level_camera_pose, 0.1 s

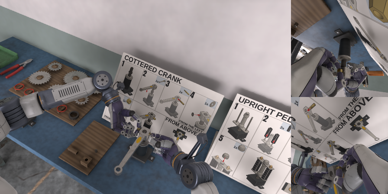R 79 650 477, -88 0 47, 36 64 68, 0, tips 17 35 106, 19 55 108, 6 45 62, -10 43 56, -22 42 51. L 49 645 490, 86 2 -51, 25 -88 40, 1, tips 18 -34 106, 19 -57 107, 6 -43 73, -10 -41 65, -21 -39 58. Base. Camera 775, 7 70 71, 99 -10 0
R520663369412500547536564568000t500500500i500500500m500500500r500500500l500500500 L512661372586502449525412540001t500500500i500500500m500500500r500500500l500500500 B500500500

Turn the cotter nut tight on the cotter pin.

R520662369412500547536564568000t501505497i501494497m500500501r500499500l501500500 L512662372586502449520406529000t500498499i500503498m500500497r500500497l501500497
